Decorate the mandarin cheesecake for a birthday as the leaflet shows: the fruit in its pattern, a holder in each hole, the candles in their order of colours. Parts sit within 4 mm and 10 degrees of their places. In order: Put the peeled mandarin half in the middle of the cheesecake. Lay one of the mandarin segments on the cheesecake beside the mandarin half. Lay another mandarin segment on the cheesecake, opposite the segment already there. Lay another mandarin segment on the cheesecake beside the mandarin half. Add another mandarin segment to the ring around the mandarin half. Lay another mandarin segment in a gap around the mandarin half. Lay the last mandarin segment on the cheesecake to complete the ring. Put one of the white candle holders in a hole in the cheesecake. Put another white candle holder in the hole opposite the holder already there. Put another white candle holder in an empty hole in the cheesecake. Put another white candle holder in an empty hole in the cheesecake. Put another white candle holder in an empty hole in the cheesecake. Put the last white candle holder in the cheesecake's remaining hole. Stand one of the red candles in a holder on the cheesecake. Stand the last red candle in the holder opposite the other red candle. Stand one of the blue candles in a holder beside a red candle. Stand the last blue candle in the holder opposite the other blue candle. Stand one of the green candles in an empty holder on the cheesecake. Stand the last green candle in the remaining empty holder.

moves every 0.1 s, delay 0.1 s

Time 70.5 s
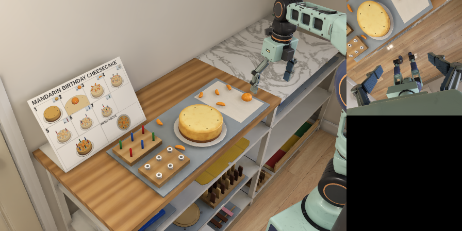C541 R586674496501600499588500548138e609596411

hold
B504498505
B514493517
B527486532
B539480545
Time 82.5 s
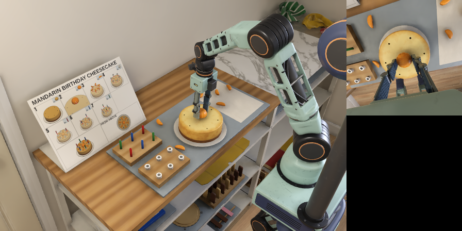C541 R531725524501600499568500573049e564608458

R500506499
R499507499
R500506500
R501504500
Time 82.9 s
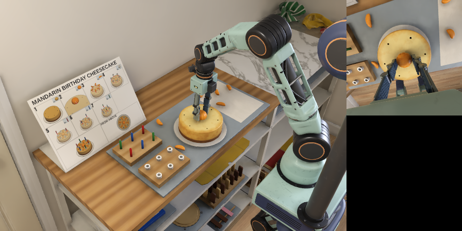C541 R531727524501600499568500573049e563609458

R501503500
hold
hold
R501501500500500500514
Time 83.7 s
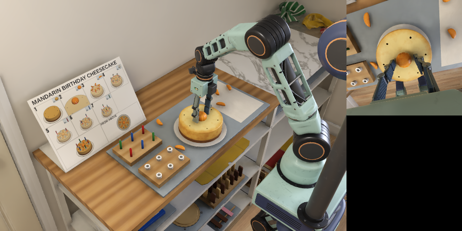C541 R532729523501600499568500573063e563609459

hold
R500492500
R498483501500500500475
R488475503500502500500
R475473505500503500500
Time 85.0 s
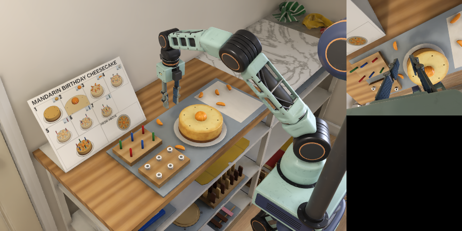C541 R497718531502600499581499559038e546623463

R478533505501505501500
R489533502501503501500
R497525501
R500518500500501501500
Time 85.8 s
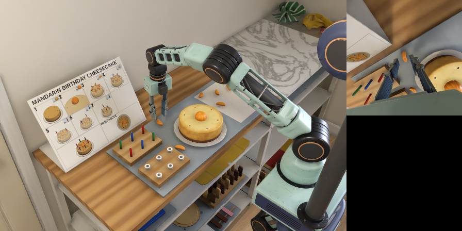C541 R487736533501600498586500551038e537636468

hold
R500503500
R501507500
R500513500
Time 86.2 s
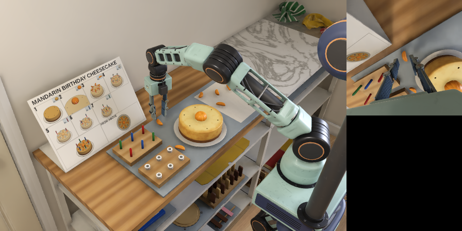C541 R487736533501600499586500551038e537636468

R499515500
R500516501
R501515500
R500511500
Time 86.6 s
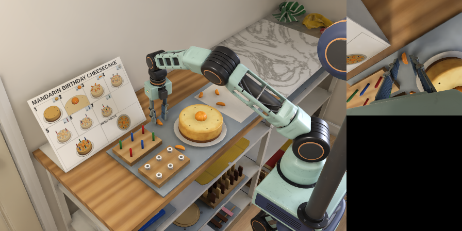C541 R487742533501600498586500551038e536638469

R500507500
hold
hold
R501501500500500500474
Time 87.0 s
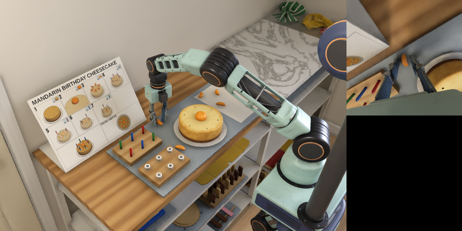C541 R487745533501600499586500551038e535639469

hold
hold
hold
hold
hold
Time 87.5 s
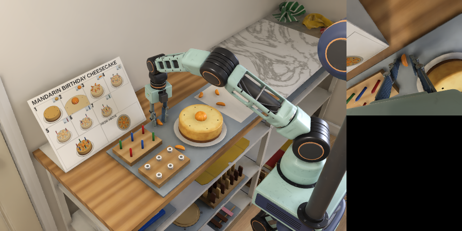C541 R487745533501600499586500551035e535639469

hold
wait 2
R499501500500500500493
R500501500500500500504
hold
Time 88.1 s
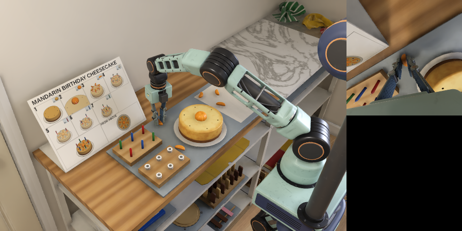C541 R487746533501600499586500551017e535639469

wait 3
R500492500
R500481500e502493495
R500466500500498500500e506487493
R501456499500496500500e510482493
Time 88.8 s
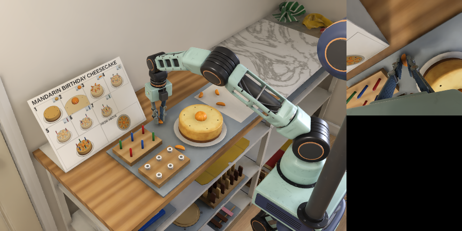C541 R487742533501600499586500551017e536638468

R506453500500494500500
R513456501500492500500
R528471501500491499500
R541485501499491499500
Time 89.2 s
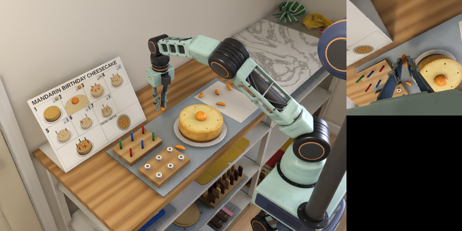C541 R490723533500600499581500559017e542628465

R545495501499491500500
R545499501500491499500
R542504500500492499500
R536508501500494499500
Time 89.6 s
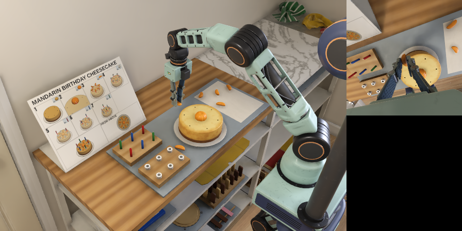C541 R509719533501600499572500569017e552617463

R525515501
R513520501
R505519500
R502514500
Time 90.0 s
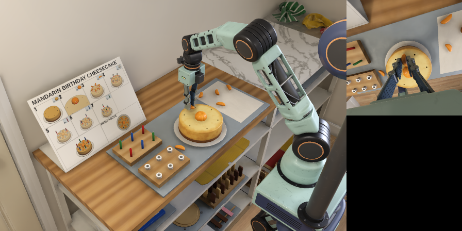C541 R520725533501600499568500573017e556615464

hold
R500502500
hold
hold
R500501500
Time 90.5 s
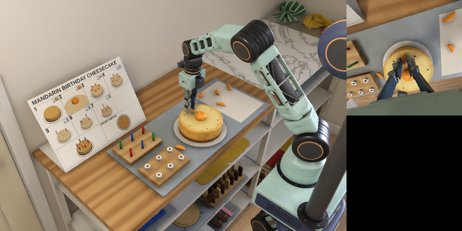C541 R521729533501600499568500573017e555616465

hold
R500501501
R500500501500499500514
hold
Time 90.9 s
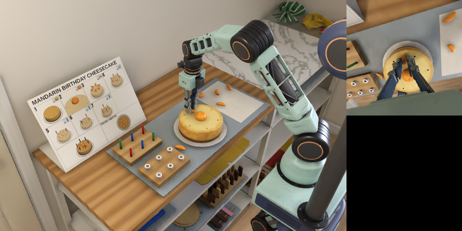C541 R521729534501600499568500573017e555616465

hold
hold
hold
hold
R499492499e500499495
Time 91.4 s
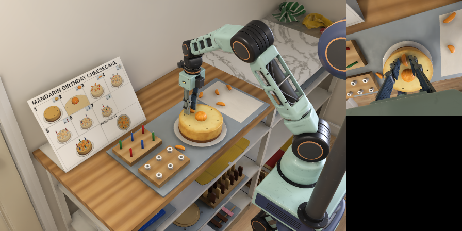C541 R521729534501600499568500574032e555616466

R499483498500500500494
R497476488500498500500
R495474476500496500500
R491485465500493500500
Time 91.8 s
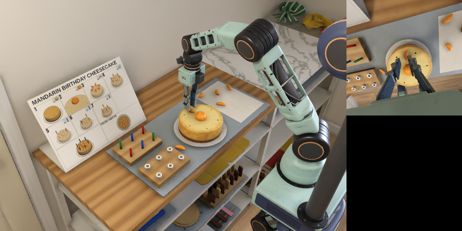C541 R520721530501600499566500575026e557614462

R487497459500491500500
R486502457500490499500
R487501454499489500500
R489502454499489500500
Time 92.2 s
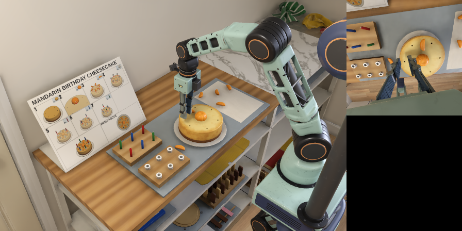C541 R514719512502600500555499583026e562608453

R490507458500490500500
R491520468500492500500
R493531478499495500500e485508494
R497534489
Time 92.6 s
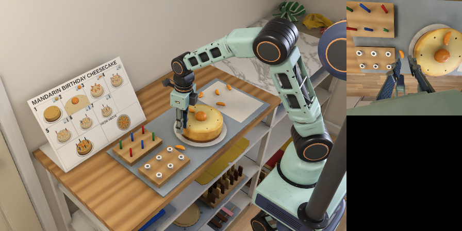C541 R510725496501600500543499590026e565606447

R500529497500499500500
R501522500
R501515501
R501507500
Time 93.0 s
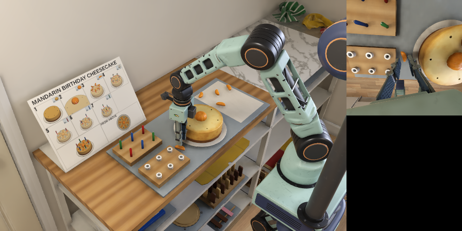C541 R510737495502600500542499591026e558610447

hold
hold
hold
R499503501
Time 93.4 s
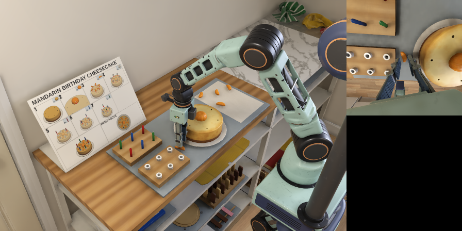C541 R510738494501600500542500591026e557611448

R499506502
R499510501
R499513500
R500514500
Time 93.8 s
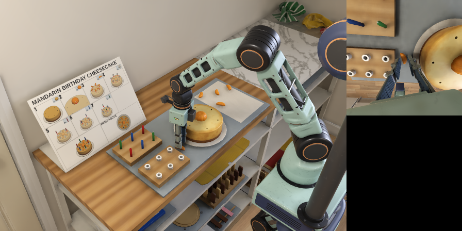C541 R509741495501600500542500591026e555612448

R500512500
R500509500
R499505500
R499503500
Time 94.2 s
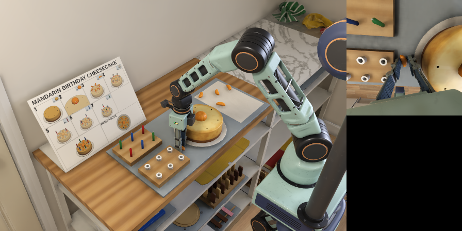C541 R509745495502600500542500591026e553614450

hold
hold
R500502500500500500490
R500502500500500500490
R500502500500500500490
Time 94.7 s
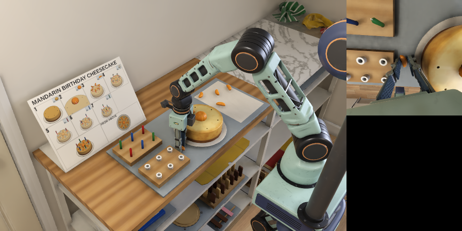C541 R509746495501600500542500591025e552614450

R500501500500500500494
hold
R500501500500500500493
R500501500500500500504
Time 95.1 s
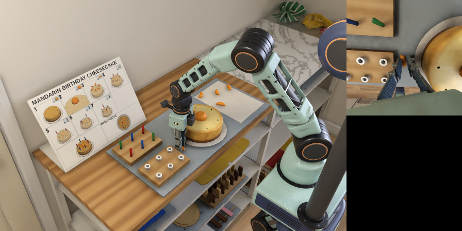C541 R509746495501600500542500591017e552614450

hold
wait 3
R500491500
R500479500
R501463500500502500500
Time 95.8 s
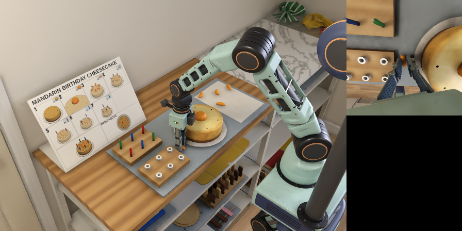C541 R509743495501600500542500591017e553614450

R503453501500504499500
R508449504500507499500
R515454508500509500500
R528471516499510500500
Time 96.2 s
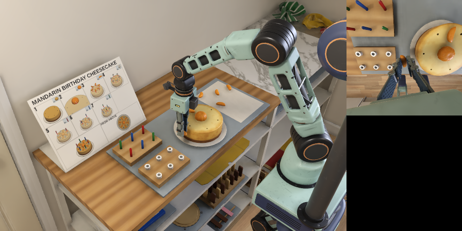C541 R512723496501600500549499587017e564606446

R540487522499510499500e521491503
R546498525500510499500e517493504
R545502525500510499500
R542506524500509499500
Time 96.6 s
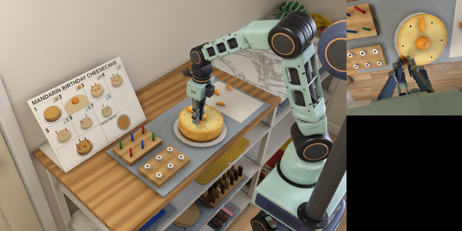C541 R529718505501600499562500579017e575602447

R535512522500507499500
R522519515501505500500
R510523509
R502521505
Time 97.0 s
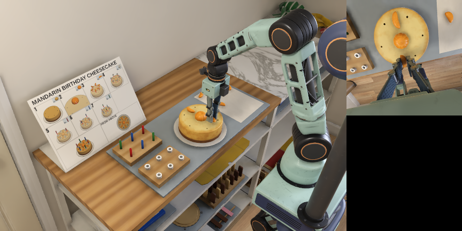C541 R541724513501600499569500572017e576601451

R499515502
R499507501
R500501500500500500500
hold
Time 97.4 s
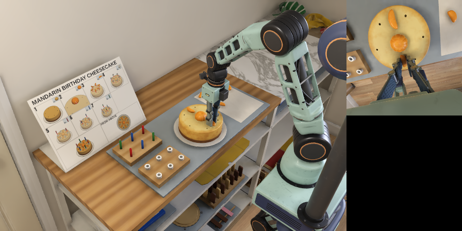C541 R541729514501600499569500573017e572603454

hold
R500501499
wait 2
R500502499500500500515
R500502499500500500514
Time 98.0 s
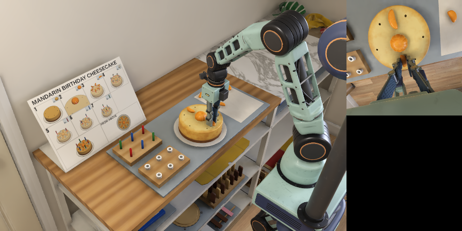C541 R541729514501600499569500573018e572603454

hold
hold
hold
hold
R500493499
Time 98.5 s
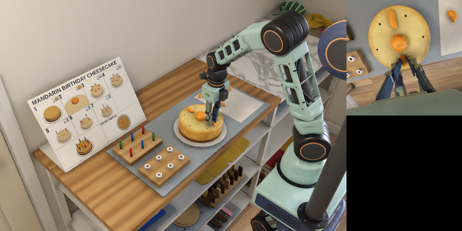C541 R541729514501600499569500573030e572603454

R501483501500500500505
R503474513500502500500
R506474528500504500500
R507484540499507500500
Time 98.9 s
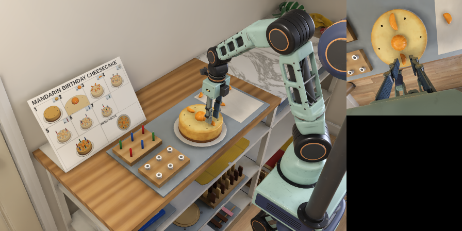C541 R542723516501600500570500572037e575602453

R509495545499509500500e478513521
R510501548500510499500
R510502548501511500500
R509502547501512500500
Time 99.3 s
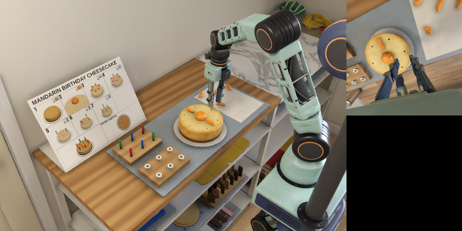C541 R546719535501600498578500563037e568607461

R508502547501513500500
R506502546501513500500
R507502546501513500500
R508502548501513500500
